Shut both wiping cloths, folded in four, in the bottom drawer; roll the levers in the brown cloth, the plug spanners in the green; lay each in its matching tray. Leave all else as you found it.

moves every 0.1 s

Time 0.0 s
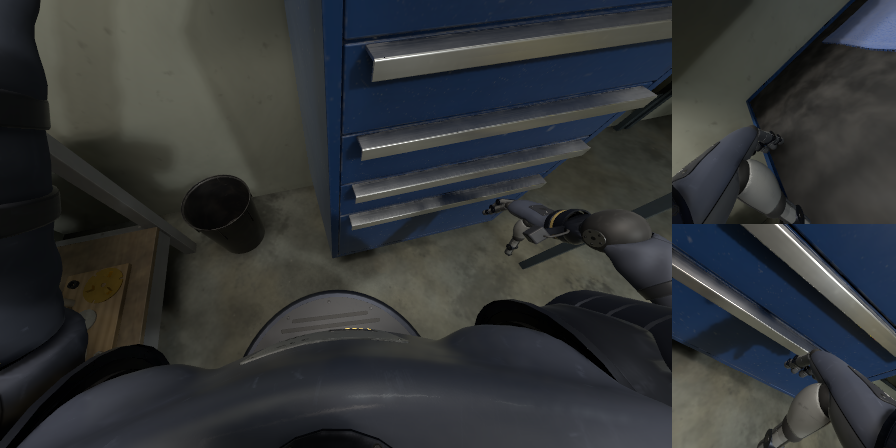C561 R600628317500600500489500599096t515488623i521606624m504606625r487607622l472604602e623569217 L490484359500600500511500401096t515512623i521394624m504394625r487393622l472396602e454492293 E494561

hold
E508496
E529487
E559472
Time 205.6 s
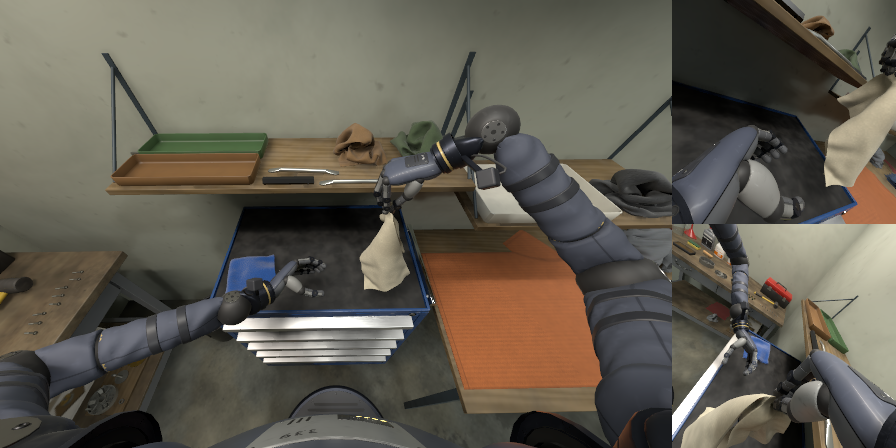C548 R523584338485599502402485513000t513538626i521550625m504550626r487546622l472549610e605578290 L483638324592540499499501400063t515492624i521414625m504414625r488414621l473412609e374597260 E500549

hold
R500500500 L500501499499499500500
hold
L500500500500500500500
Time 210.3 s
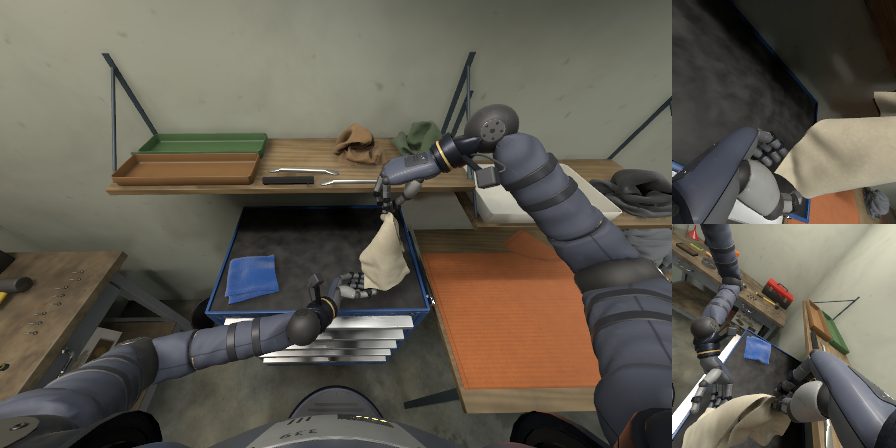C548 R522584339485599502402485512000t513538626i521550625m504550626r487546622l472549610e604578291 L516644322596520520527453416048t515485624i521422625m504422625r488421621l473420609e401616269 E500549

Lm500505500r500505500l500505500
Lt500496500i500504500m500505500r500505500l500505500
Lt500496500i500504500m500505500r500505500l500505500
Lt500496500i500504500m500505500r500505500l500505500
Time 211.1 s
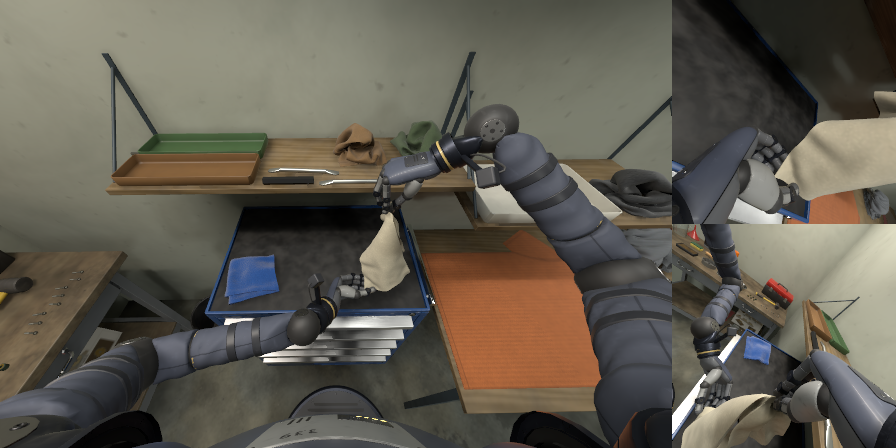C548 R522584339485599502402485512000t513538626i521550625m504550626r487546622l472549610e604578291 L516644322596520520527453416026t515475624i521432625m504435625r488434621l472432609e401616269 E500549

Lt500495500i500504500m500505500r500505500l500505500
Lt500495500i500504500m500505500r500505500l500505500
Lt500495500i500504500m500505500r500505500l500505500
Lt500495500i500504500m500505500r500505500l500505500
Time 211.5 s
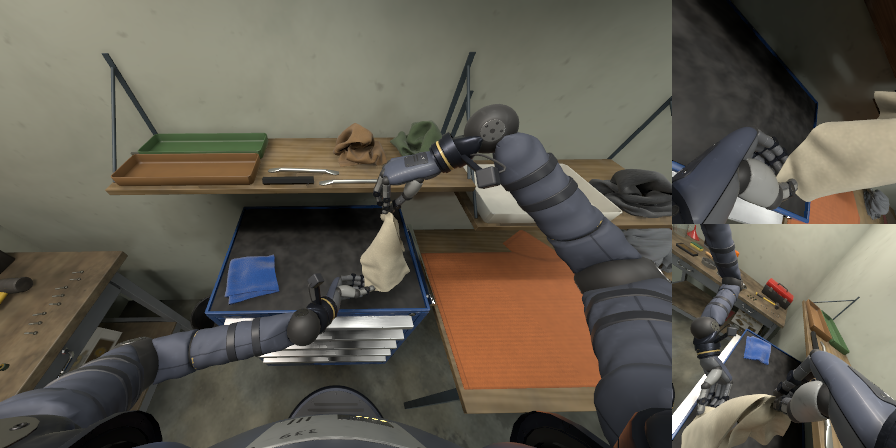C548 R522584339485599502402485512000t513538626i521550625m504550626r487546622l472549610e604578291 L516644322596520520527453416015t515469625i521437625m504441626r488440622l472439609e401616269 E500549

Lt500495500i500504500m500505500r500505500l500505500
Lt500495500i500504500m500506500r500505500l500505500
Lt500495500i500504500m500506500r500505500l500505500
Lt500495500i500505500m500506500r500505500l500505500
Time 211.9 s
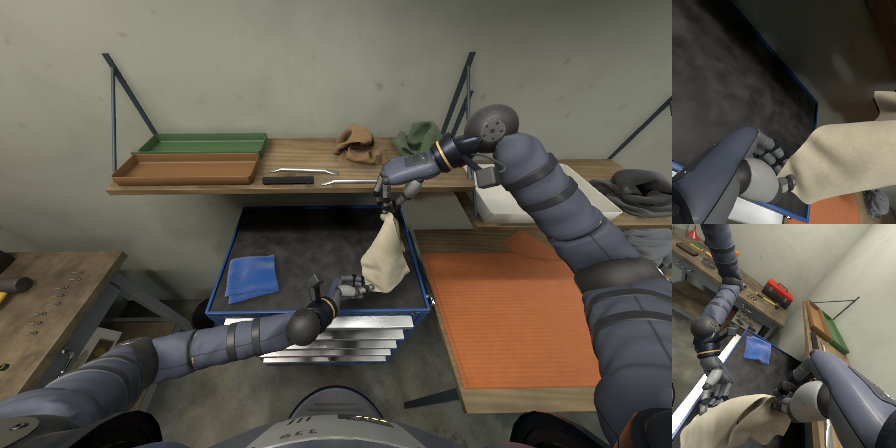C548 R522584339485599502402485512000t513538626i521550625m504550626r487546622l472549610e604578291 L516644322596520520527453416003t516463625i521442625m504448626r488446622l472445609e401616269 E500549

Lt500495500i500505500m500506500r500505500l500505500
Lt499495500i500505500r500505500l501505500
Lt500493500i500506500m500504499r500505500
Lt500492499i500506499
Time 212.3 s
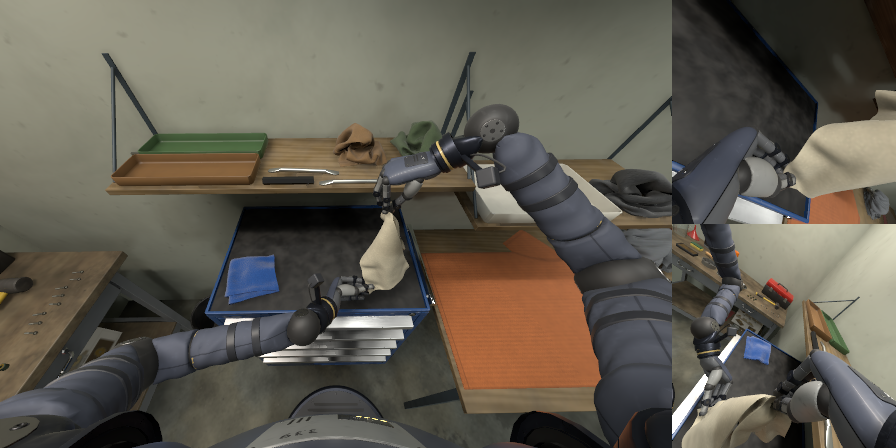C548 R522584339485599502402485512000t513538626i521550625m504550626r487546622l472549610e604578291 L516644322596520520527453416000t516462626i521446627m504450627r488452622l473451609e401616269 E500549

Lt500496498i500508498l500501500
Lt500488496m500505498
Lt501479492i499511496m501507496
Lt502472489i499513495m501508496
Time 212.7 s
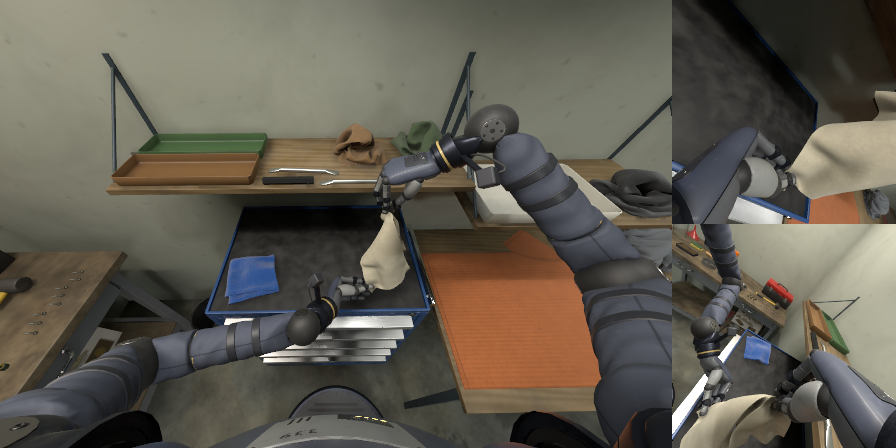C548 R522584339485599502402485512000t513538626i521550625m504550626r487546622l472549610e604578291 L516644322596520520527453416000t516462626i521448626m504453626r488453622l472451609e401616269 E500549

Li499513494
hold
hold
hold
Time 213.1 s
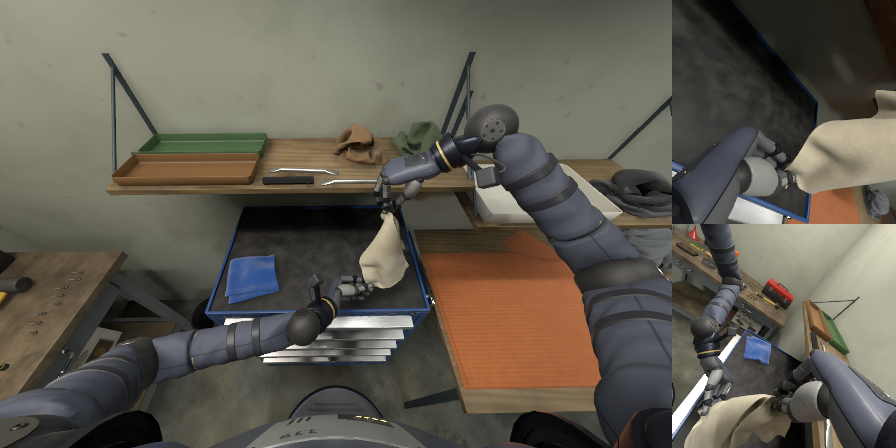C548 R522584339485599502402485512000t513538626i521550625m504550626r487546622l472549610e604578291 L516644322596520520527453416000t517459625i523446626m504455625r488453622l472451609e401616269 E500549

hold
hold
hold
hold
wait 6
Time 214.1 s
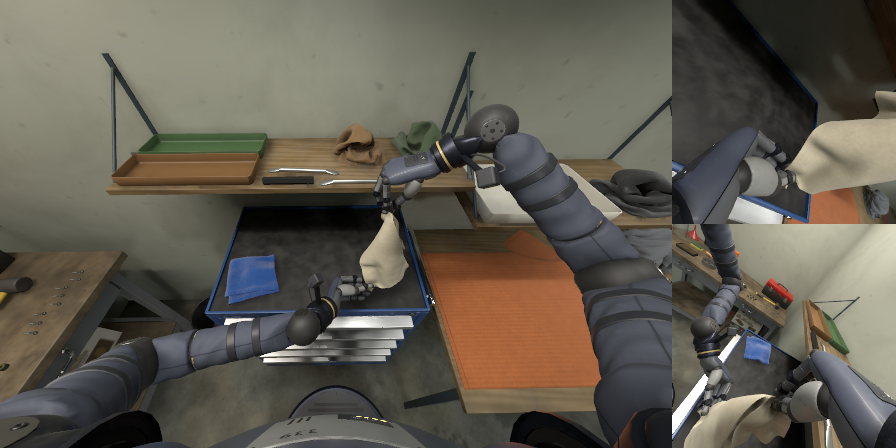C548 R522584339485599502402485512000t513538626i521550625m504550626r487546622l472549610e604578291 L516644322596520520527453416000t517459625i523446626m504455625r488453622l472451609e401616269 E500549

L498499501502501501500
L496497501504502501500
L495496502506502502500
L494496502508502503500
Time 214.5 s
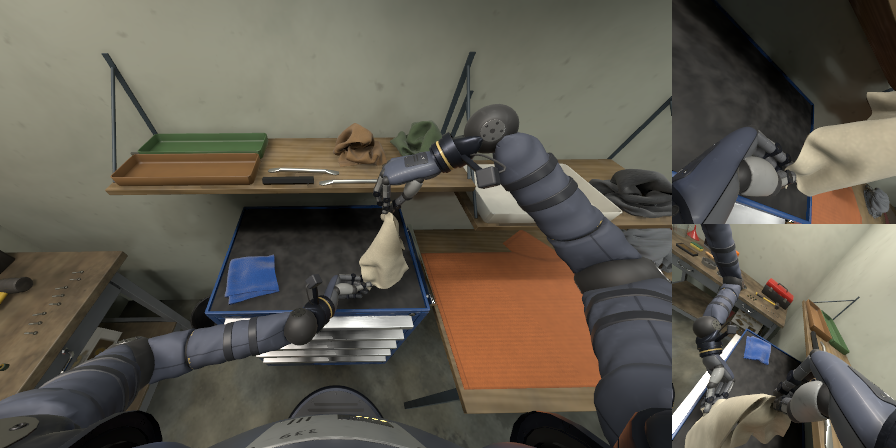C548 R522584339485599502402485512000t513538626i521550625m504550626r487546622l472549610e604578291 L514643323596521519526459413000t517459625i523446626m504455625r488453622l472451609e400616269 E500549

L492495502509503503500
L491495502510504503500
L491494502511504504500
L492494502511503504500
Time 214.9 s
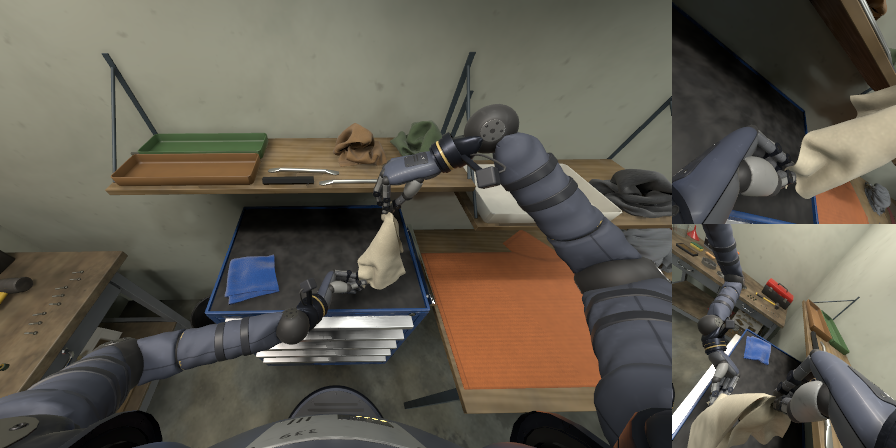C548 R522584339485599502402485512000t513538626i521550625m504550626r487546622l472549610e604578291 L511640324596524517523475406000t517459625i523446626m504455625r488453622l472451609e396614269 E500549

L492494503511503503500
L491494503510504503500
L491494502510504504500
L491493502511503504500
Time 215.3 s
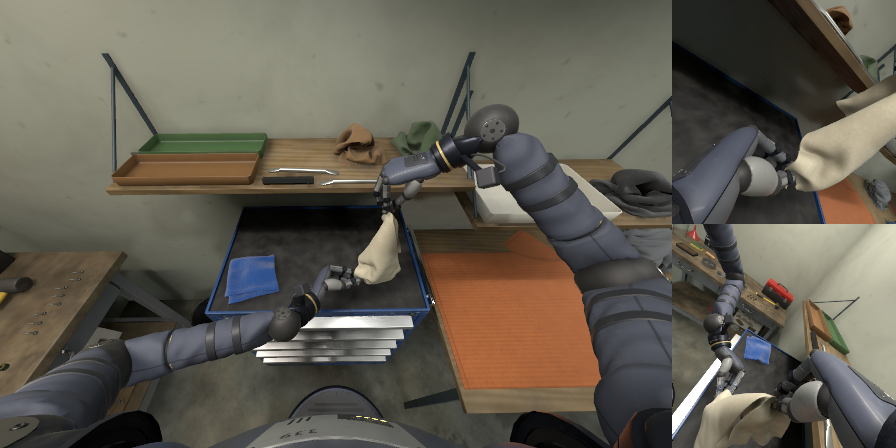C548 R522584339485599502402485512000t513538626i521550625m504550626r487546622l472549610e604578291 L507638325595527516519491402000t517459625i523446626m504455625r488453622l472451609e393612267 E500549

L492493503511504503500
L492494503510504503500
L492494503510503504500
L493494502511503504500
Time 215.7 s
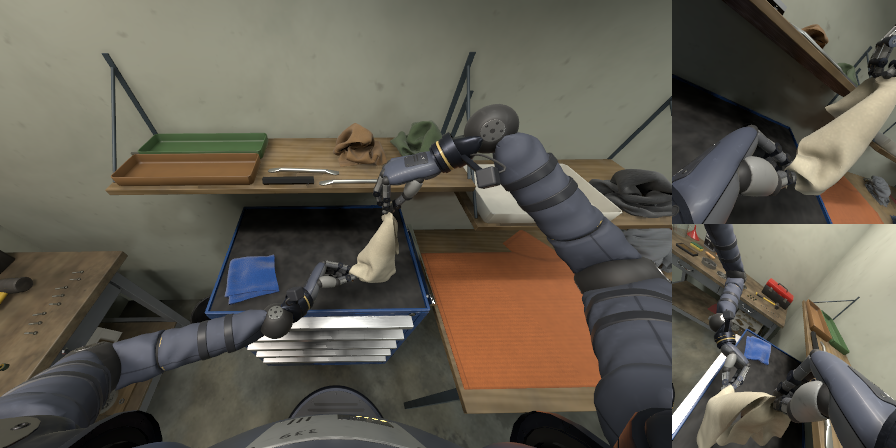C548 R522584339485599502402485512000t513538626i521550625m504550626r487546622l472549610e604578291 L504635326594529515514507401000t517459625i523446626m504455625r488453622l472451609e390610266 E500549

L493493502511504504500
L492494502510504503500
L492493503510504503500
L492494503511504504500
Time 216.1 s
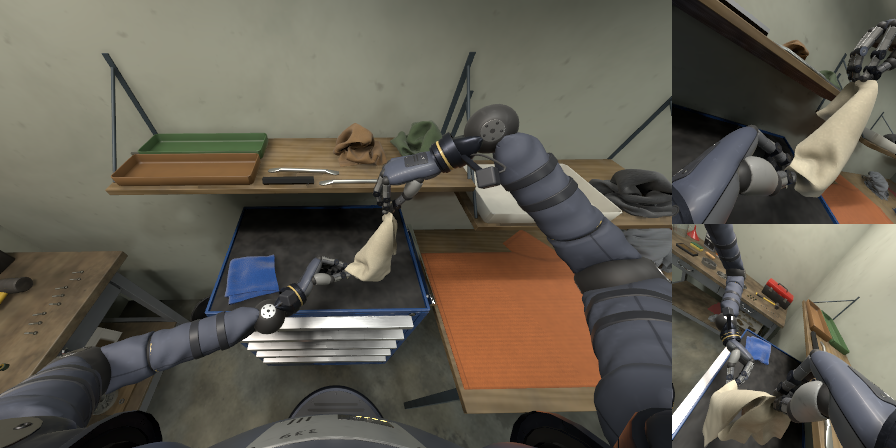C548 R522584339485599502402485512000t513538626i521550625m504550626r487546622l472549610e604578291 L500633327594532515507523403000t517459625i523446626m504455625r488453622l472451609e387609264 E500549

L492493503511503504500
L492494503511503503500
L492494503511504503500
L492495502510504504500
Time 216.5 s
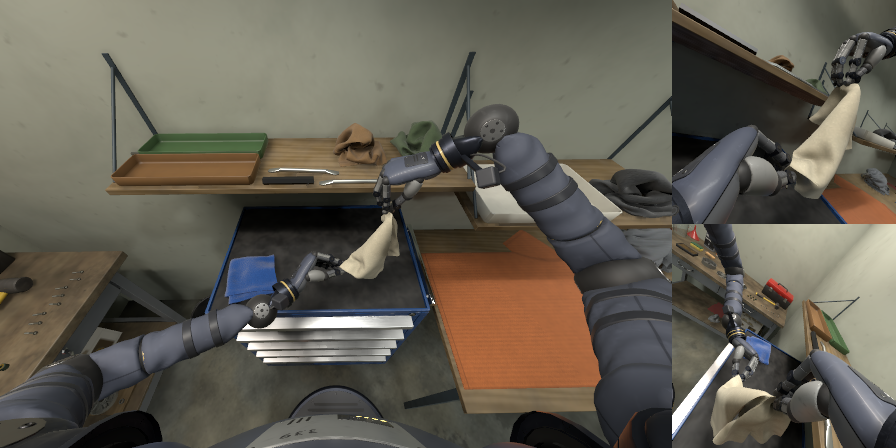C548 R522584339485599502402485512000t513538626i521550625m504550626r487546622l472549610e604578291 L497630328592535515500539408000t517459625i523446626m504455625r488453622l472451609e385609261 E500549

L492493502510503504500
L492493502510503503500
L492493503511504503500
L491493503511504503500
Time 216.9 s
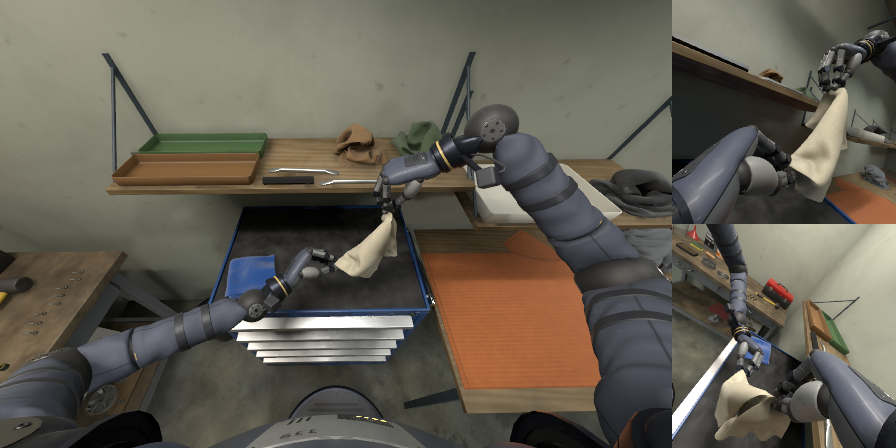C548 R522584339485599502402485512000t513538626i521550625m504550626r487546622l472549610e604578291 L493628330591537516493553415000t517459625i523446626m504456625r488453622l472451609e382605262 E500549

L491493503510504504500
L491494503510504504500
L490493504511504504500
L490492504511504504500
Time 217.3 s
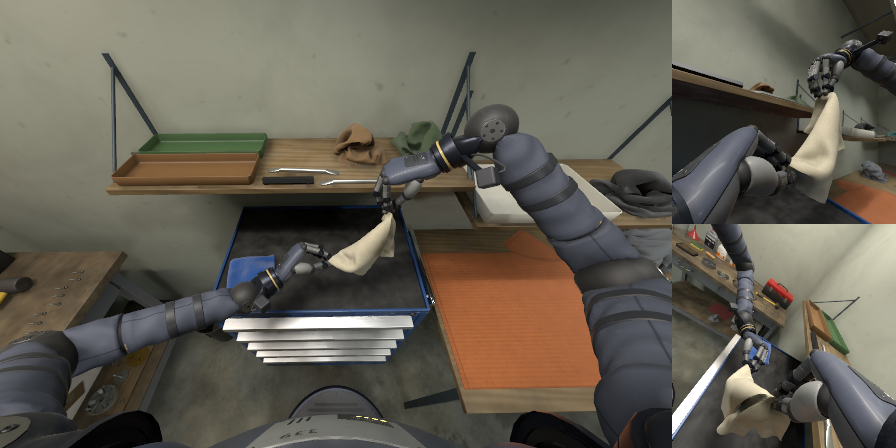C548 R522584339485599502402485512000t513538626i521550625m504550626r487546622l472549610e604578291 L489625331590540517485565425000t517459625i523446626m504456625r488453622l472451609e378598267 E500549

L491492503510504503500
L491493503510504503500
L492494504511503504500
L493494504511503504500
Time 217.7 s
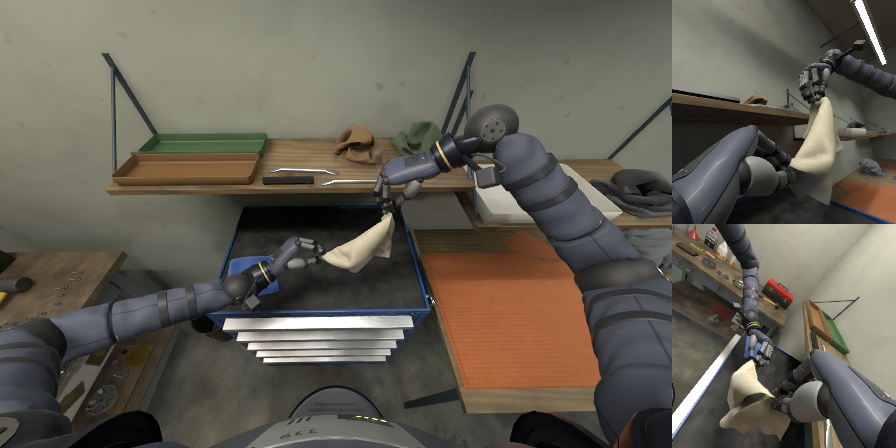C548 R522584339485599502402485512000t513538626i521550625m504550626r487546622l472549610e604578291 L485622333589542519478575437000t517459625i523446626m504456625r488453622l472451609e375592270 E500549

L493492503510504504500
L492492503510504504500
L492492504511504503500
L493493504511504503500
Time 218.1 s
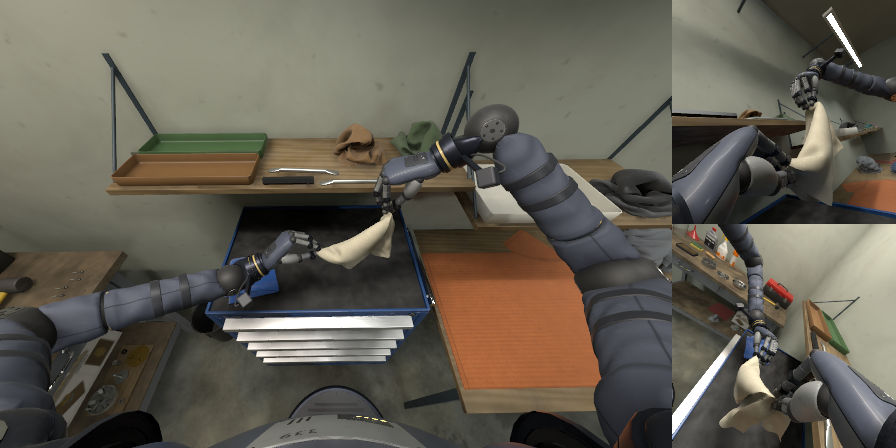C548 R522584339485599502402485512000t513538626i521550625m504550626r487546622l472549610e604578291 L482619334588544521470582452000t517459625i523446626m504456625r488453622l472451609e374587273 E500549

L495491503510504504500
L495491502510503504500
L495491502511503504500
L496491502511504504500
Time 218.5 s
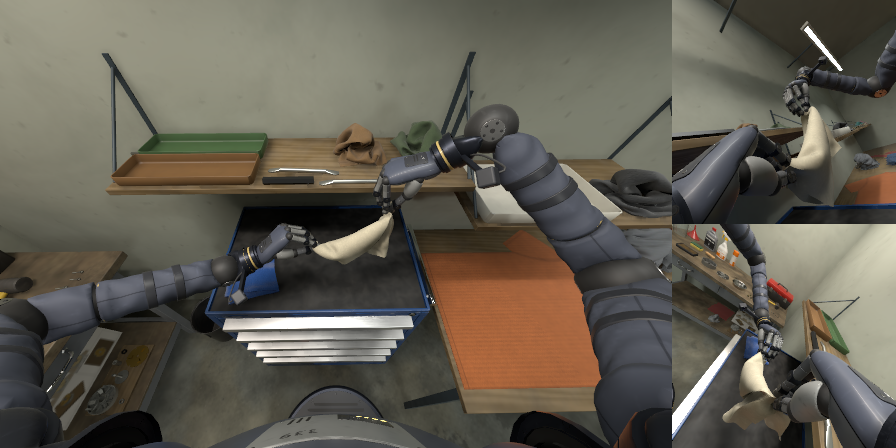C548 R522584339485599502402485512000t513538626i521550625m504550626r487546622l472549610e604578291 L480615336586545524463587467000t517459625i523446626m504456625r488453622l472451609e372584274 E500549

L497491502510504504500
L498491502509503504500
L499489501505500505500
L501488500500497507500
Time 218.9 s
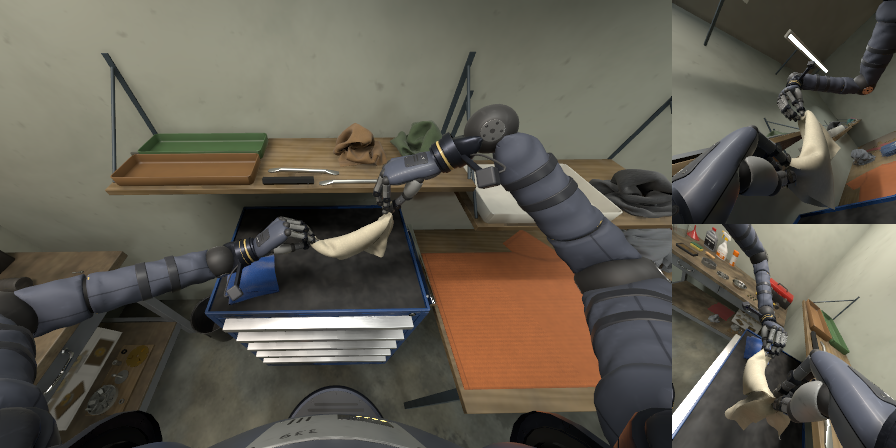C548 R522584339485599501402485512000t513538626i521550625m504550626r487546622l472549610e604578291 L479611336583549526456587476000t517459625i523446626m504456625r488453622l472451609e371580275 E500549

L501487500497495508500
L501487500495494508500
L501486501495493509500
L501485501495493509500
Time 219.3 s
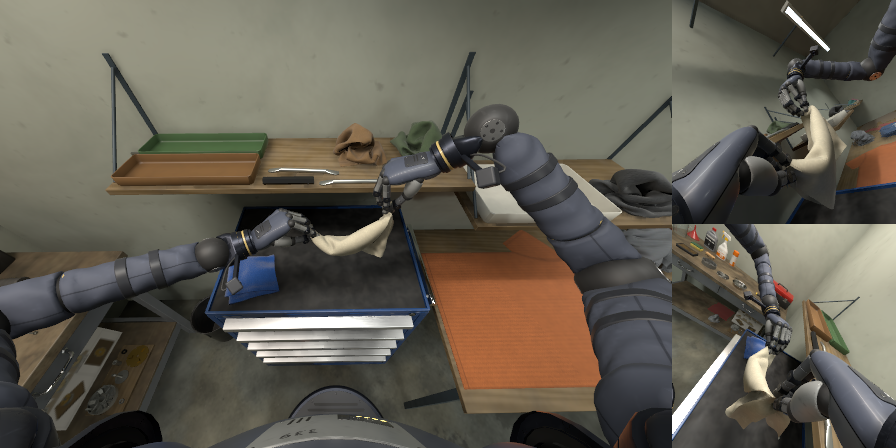C548 R522584339485599502402485512000t513538626i521550625m504550626r487546622l472549610e604578291 L479606337573561530448579466000t517459625i523446626m504456625r488453622l472451609e368576273 E500549

L501485501495494509500
L501484501496494508500
L501484501496494508500
L501484500495494509500
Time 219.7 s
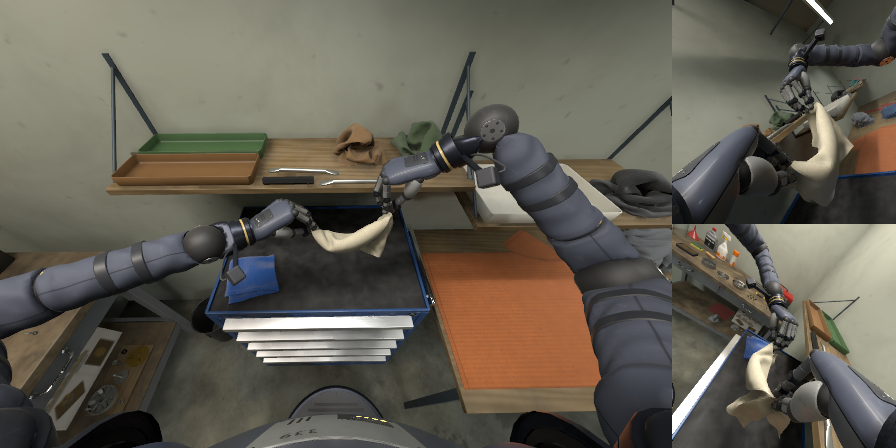C548 R522584339485599502402485512000t513538626i521550625m504550626r487546622l472549610e604578291 L479599337562572531442569456000t517459625i523446626m504456625r488453622l472451609e367574272 E500549

L501482501495493509500
L502482501495493509500e504502506
L502481501496494509500
L501480501496494508500
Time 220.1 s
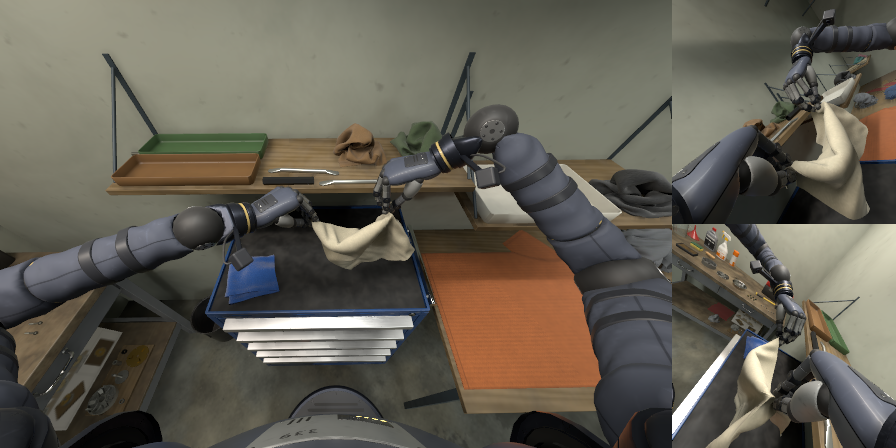C548 R522584339485599502402485512000t513538626i521550625m504550626r487546622l472549610e604578291 L479592338549582531438557446000t517459625i523446626m504456625r488453622l472451609e368574275 E500549

L501480501495493508500
L502481501495493509500
L502481501496494509500
L502481501495494509500
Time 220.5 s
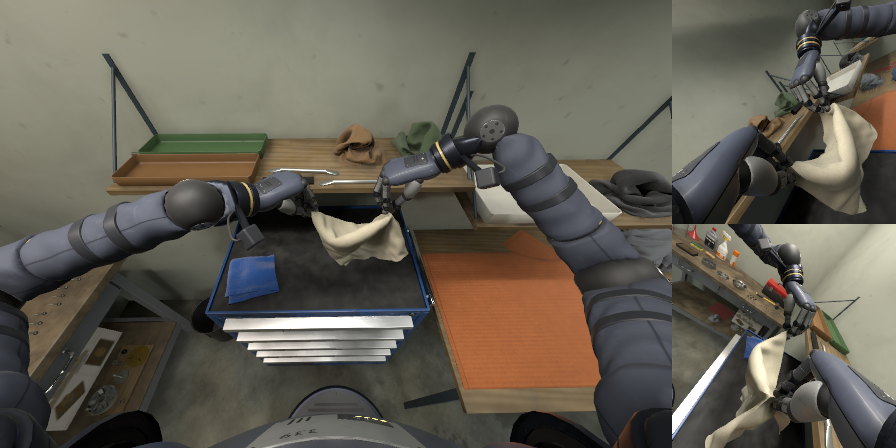C548 R522584339485599502402485512000t513538626i521550625m504550626r487546622l472549610e604578291 L479584338535589529438545436000t517459625i523446626m504456624r488453622l472451609e372570282 E500549

L501482501495494508500
L501483501496495507500
L502486501497496506500
L502489500498497505500
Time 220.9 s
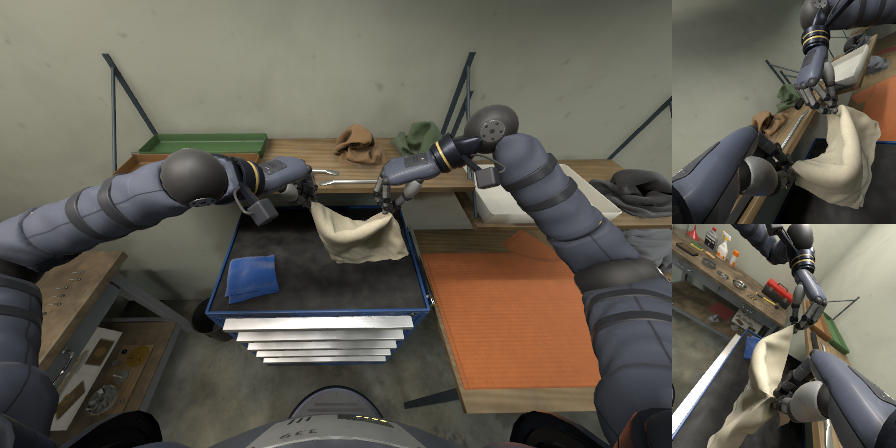C548 R522584339485599502402485512000t513538626i521550625m504550626r487546622l472549610e604578291 L479578339524594526439535429000t517459625i523446626m504456624r488453622l472451609e376564290 E500549

L501494500
hold
hold
hold
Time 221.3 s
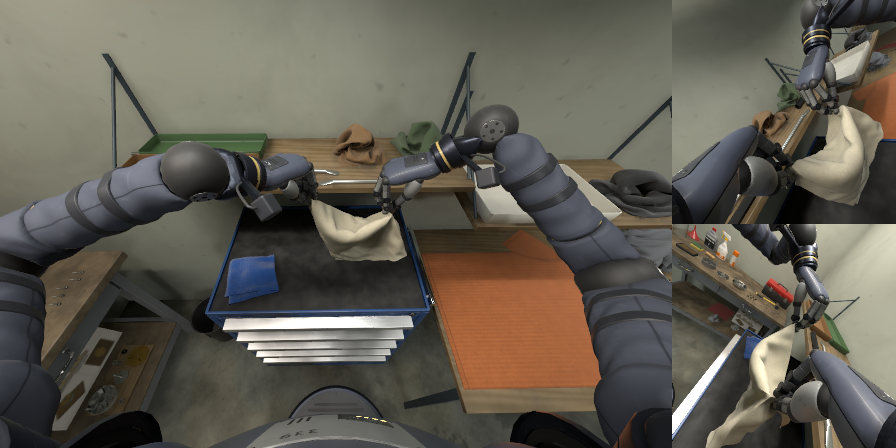C548 R522584339485599502402485512000t513538626i521550625m504550626r487546622l472549610e604578291 L480577339522594526439534429000t517459625i523446626m504456624r488453622l472451609e378563292 E500549

hold
hold
hold
hold
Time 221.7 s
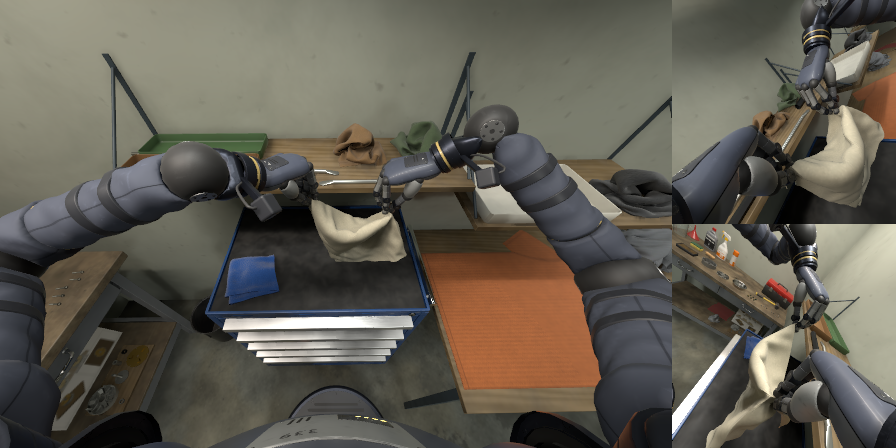C548 R522584339485599502402485512000t513538626i521550625m504550626r487546622l472549610e604578291 L480577339522594526439534429000t517459625i523446626m504456624r488453622l472451609e378563292 E500549

hold
hold
hold
hold
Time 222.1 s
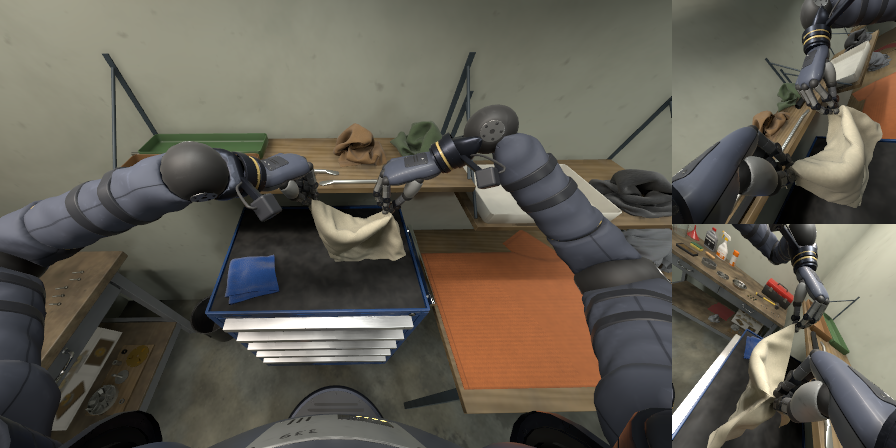C548 R522584339485599502402485512000t513538626i521550625m504550626r487546622l472549610e604578291 L480577339522594526439534429000t517459625i523446626m504456624r488453622l472451609e378563292 E500549

hold
hold
hold
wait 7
Rt503521492i499492497m501497498r500505501l499504501
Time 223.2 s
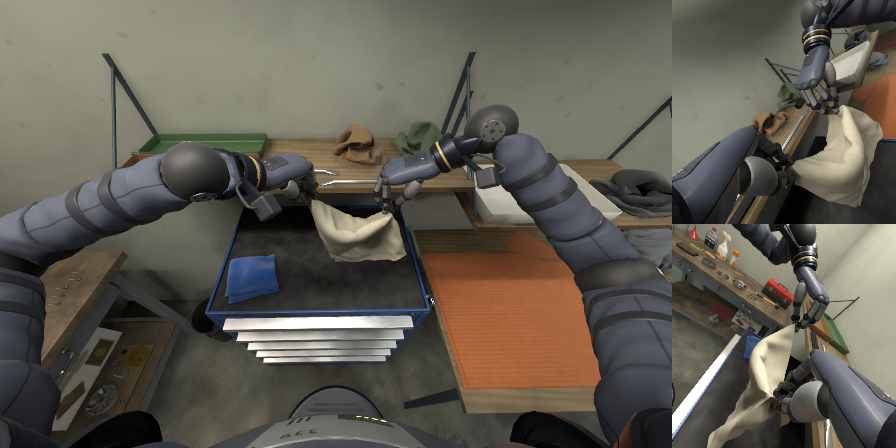C548 R522584339485599502402485512000t513538626i521550625m504550626r487546622l472549610e604578291 L479577339522594526439534429000t517459625i523446626m504456624r488453622l472451609e378563292 E500549

Rt502500498i501509501m500512500r499517502l497515502
Rt501478500i501524502m500523501r497534502l498529501
Rt502472500i500531500m500527501r499533500l501529499
Rt501475499i500526497m500517499r501520498
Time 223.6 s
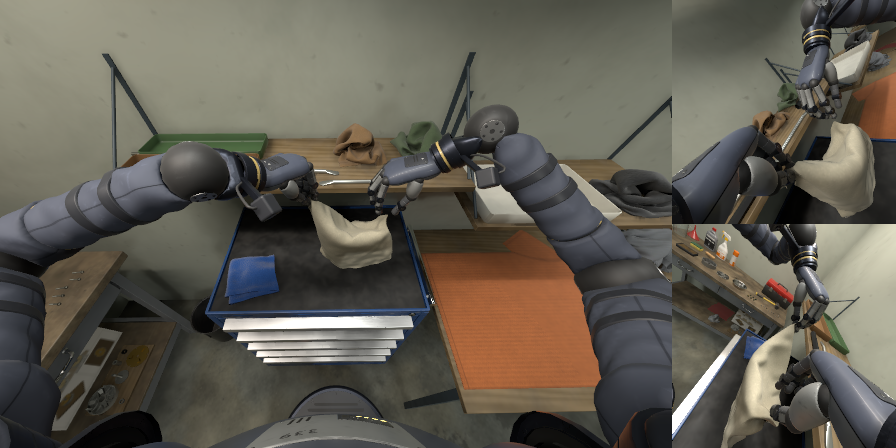C548 R522584339485599502402485512034t515522626i521570628m504571627r485577624l470575611e604578291 L479577339522594526439534429000t517459625i523446626m504456624r488453622l472451609e378563292 E500549

Rt500489499i500513498m500512499l502510498
Rm500506499l501504499
Rr501500499
hold
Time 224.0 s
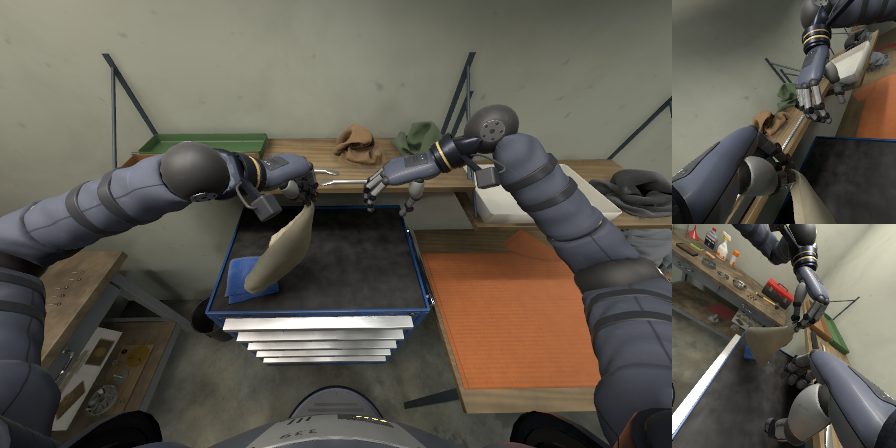C548 R522584339485599502402485512057t515511625i521583626m504583625r487584622l472585609e604578291 L480577339522594526439534429000t517459625i523446626m504456624r488453622l472451609e378563292 E500549

hold
hold
hold
hold
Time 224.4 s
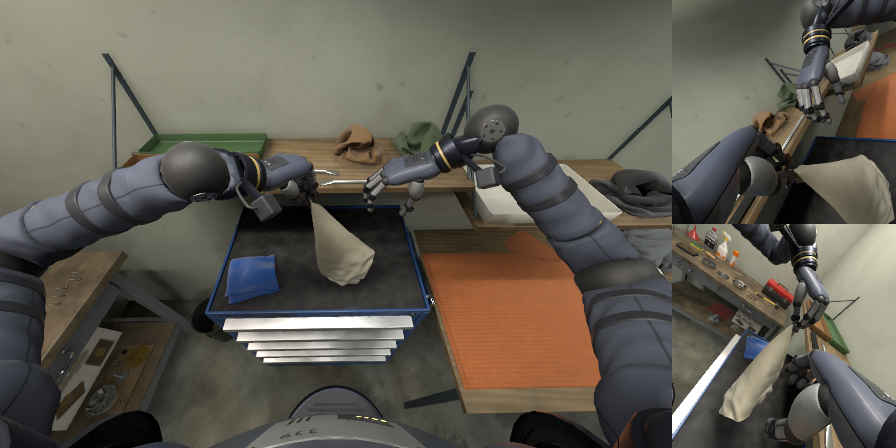C548 R522584339485599502402485512057t515511625i521583626m504583625r488584621l472585609e604578291 L480577339522594526439534429000t517459625i523446626m504456624r488453622l472451609e378563292 E500549

hold
hold
R505501499501501502500 L500498500
R510502498501502504500 L501497500
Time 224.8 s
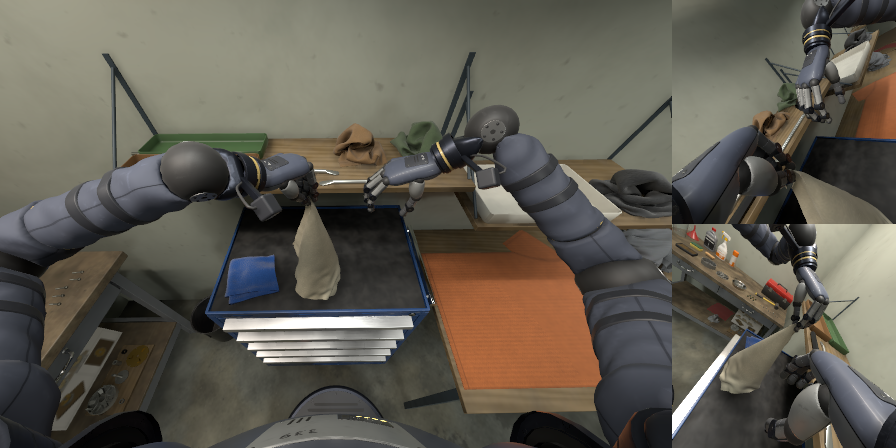C548 R523585338484599502402484513057t515511625i521583626m504583625r488584621l472585609e605579290 L480577339522594526439534429000t517459625i523446626m504456624r488453622l472451609e378563292 E500549

R515504497501503505500 L503496499
R518507496501504507500 L504495499
R520509495502505509500 L504493499
R520511494502506509500 L504492499
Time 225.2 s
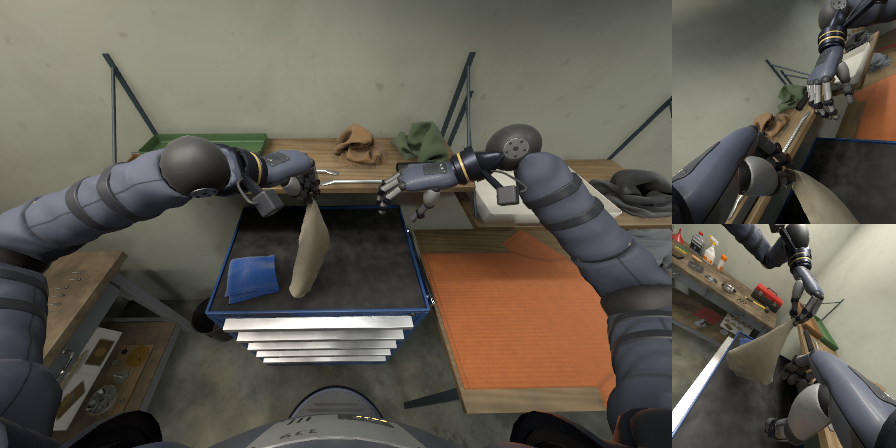C548 R530587337474596505405474518057t515511625i521583626m504583625r488584621l472585609e612582280 L481574338522594526439534429000t517459625i523446626m504456624r488453622l472451609e379562293 E500549

R516512494502506509500 L504493499500499500500
R513513495502506510500 L504493500
R509515496502505510500e513504470 L504493500
R506516497503505510500 L504493499
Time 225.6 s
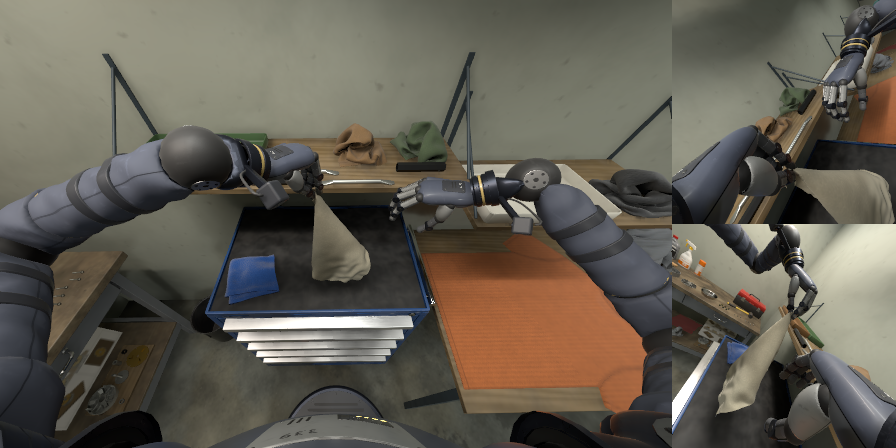C548 R535593335461592511412460525057t515511625i521583626m504583625r488584621l472585609e619584266 L482571338522594526439534428000t517459625i523446626m504456624r488453622l472451609e381560296 E500549

R505517497504505509500 L504493499
R504519497504505509500 L504493499
R504522497503505510500 L504493499
R504523496503505510500 L505493500
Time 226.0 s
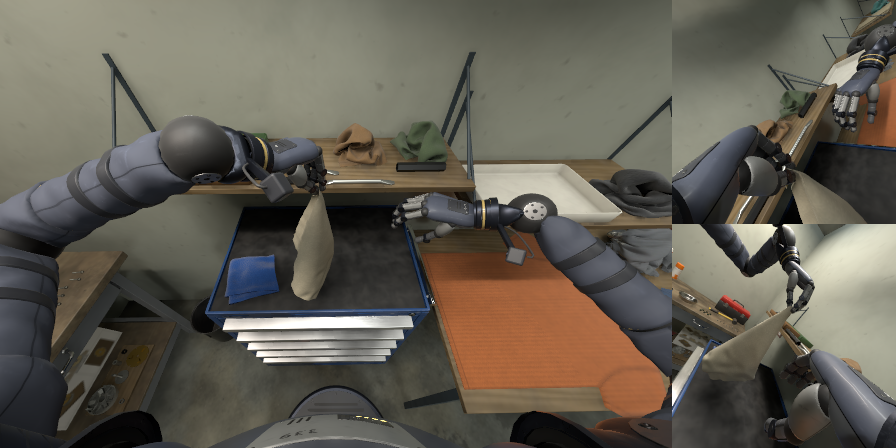C548 R537601334450584519421446529057t515511625i521583626m504583625r488584621l472585609e621588254 L484568338522594526439534428000t517459625i523446626m504456624r488453622l472451609e383559298 E500549

R503525497504505510500 L505493500
R502526498504505509500 L504493500
R502526498503505508500 L503493500
R501523497503504508500 L503494500
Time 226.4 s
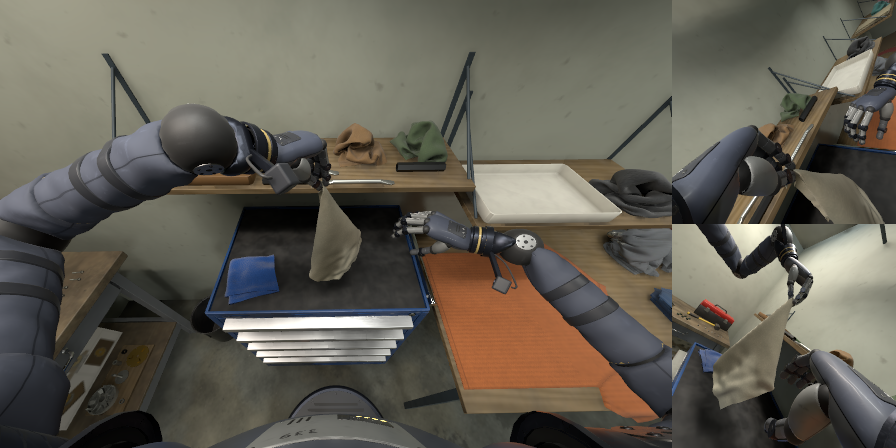C548 R538611334440575528431434531057t515511625i521583626m504583625r488584621l472585609e617597244 L486565338522594526439534428000t517459625i523446626m504456624r488453622l472451609e385557300 E500549

R501519498502503506500 L502496500e502494502
R500514498502502504500 L502497500
R500508499501501502500
hold
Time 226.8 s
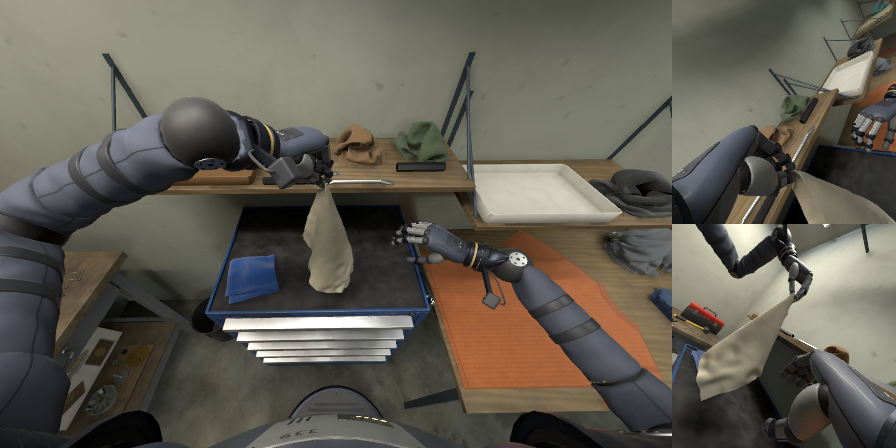C548 R538617333436570532437429531057t515511625i521583626m504583625r488584621l472585609e612604239 L487564338522594526439534428000t517459625i523446626m504456624r488453622l472451609e386555300 E500549

hold
R500500500500500500500
hold
hold
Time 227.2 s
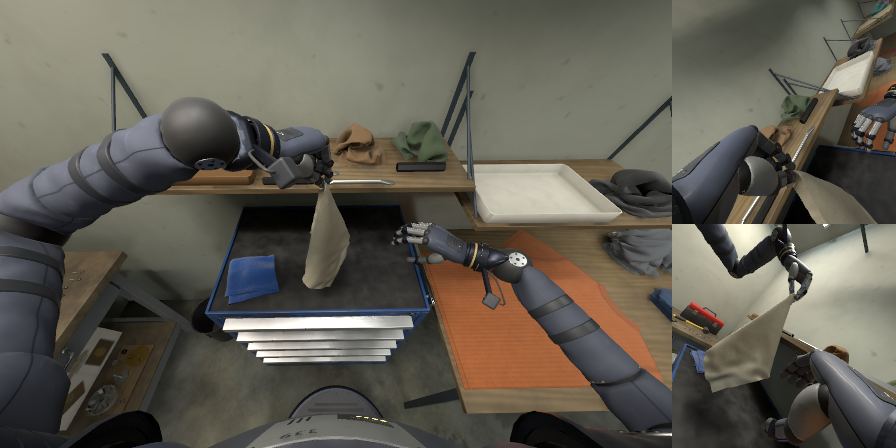C548 R538617333436570532437428531057t515511625i521583626m504583625r488584621l472585609e612604239 L487564338522594526439534428000t517459625i523446626m504456624r488453622l472451609e386556300 E500549

hold
hold
hold
hold
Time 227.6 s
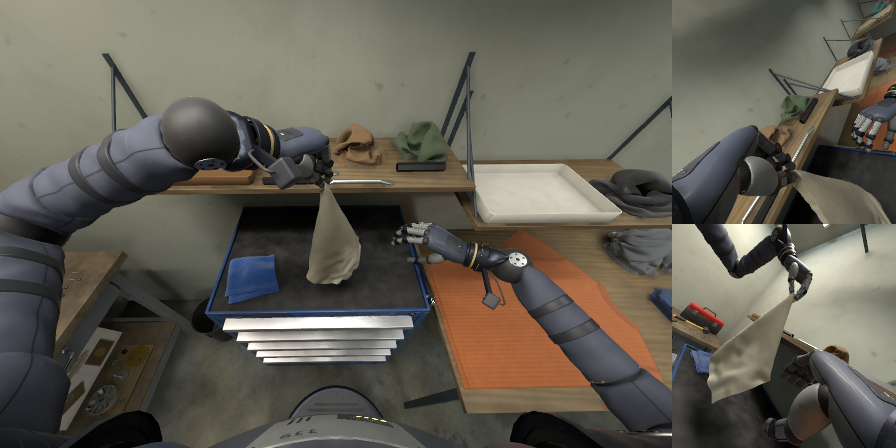C548 R538617333436570532437428531057t515511625i521583626m504583625r488584621l472585609e612604239 L487564338522594526439534428000t517459625i523446626m504456624r488453622l472451609e386556300 E500549

hold
L500499499
hold
hold
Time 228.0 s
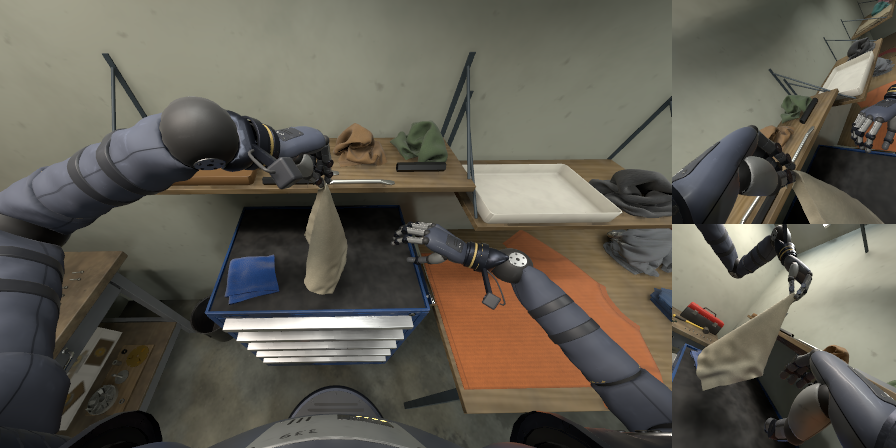C548 R538617333436570532437429531057t515511625i521583626m504583625r488584621l472585609e612604239 L487564338522594526439534428000t517459625i523446626m504456624r488453622l472451609e386555300 E500549

L500500500
hold
hold
hold
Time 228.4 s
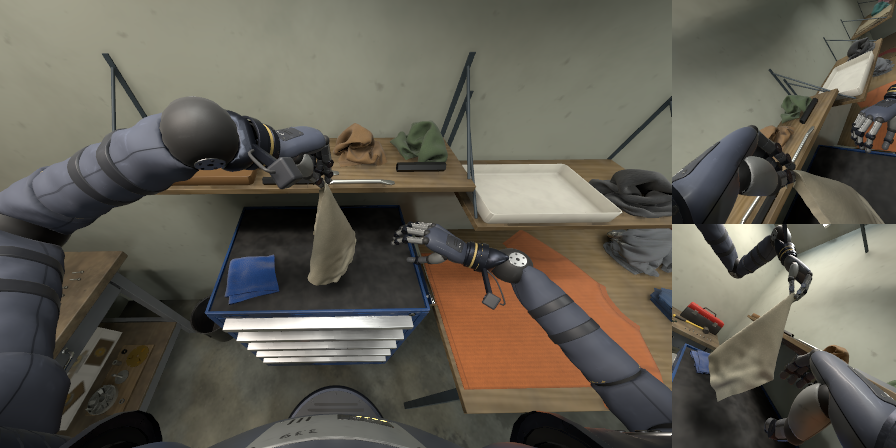C548 R538617333436570532437429531057t515511625i521583626m504583625r488584621l472585609e612604239 L487564338522594526439534428000t517459625i523446626m504456624r488453622l472451609e386555300 E500549

hold
hold
hold
hold
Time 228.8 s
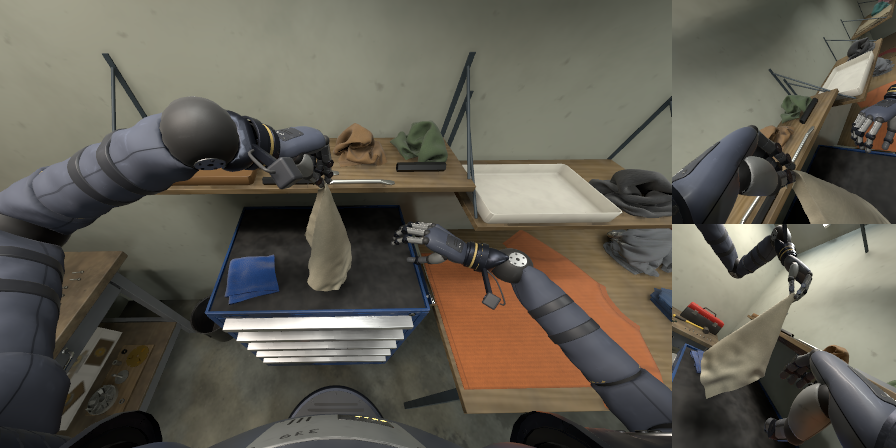C548 R538617333436570532437429531057t515511625i521583626m504583625r488584621l472585609e612604239 L487564338522594526439534428000t517459625i523446626m504456624r488453622l472451609e386555300 E500549

hold
hold
hold
hold
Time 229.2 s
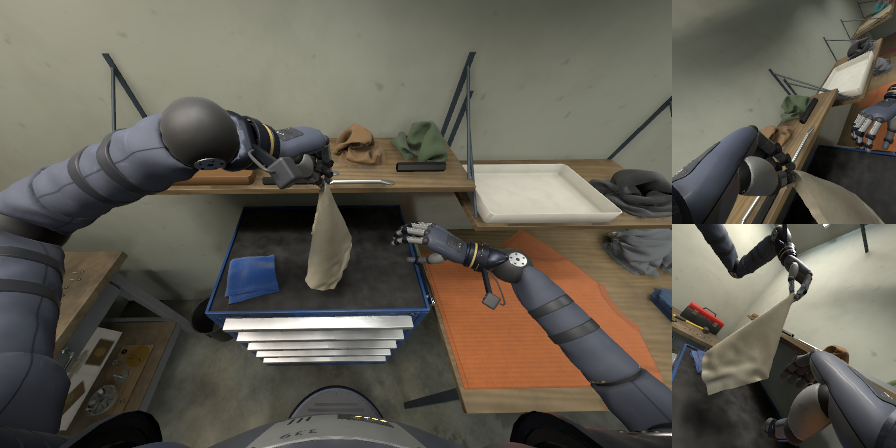C548 R538617333436570532437429531057t515511625i521583626m504583625r488584621l472585609e612604239 L487564338522594526439534428000t517459625i523446626m504456624r488453622l472451609e386555300 E500549

hold
hold
hold
hold
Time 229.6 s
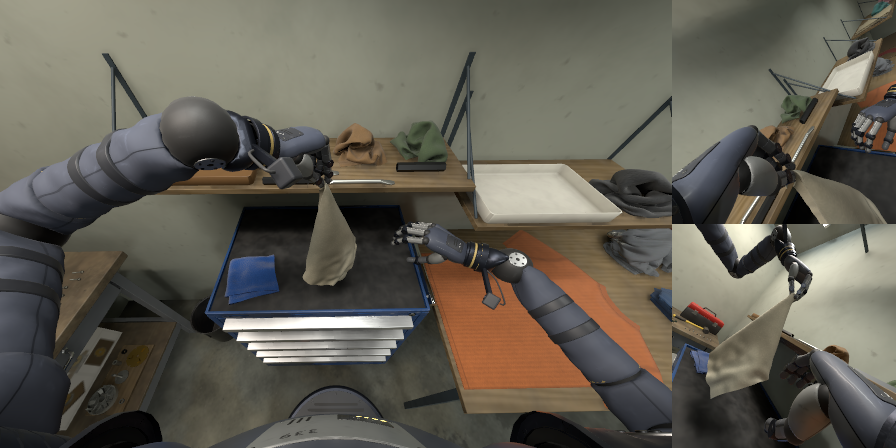C548 R538617333436570532437429531057t515511625i521583626m504583625r488584621l472585609e612604239 L487564338522594526439534428000t517459625i523446626m504456624r488453622l472451609e386555300 E500549

hold
hold
hold
hold
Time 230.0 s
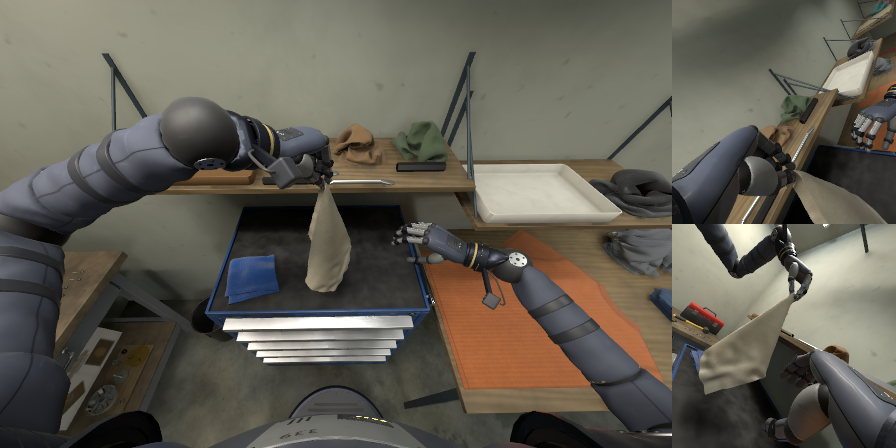C548 R538617333436570532437429531057t515511625i521583626m504583625r488584621l472585609e612604239 L487564338522594526439534428000t517459625i523446626m504456624r488453622l472451609e386555300 E500549

hold
hold
hold
hold
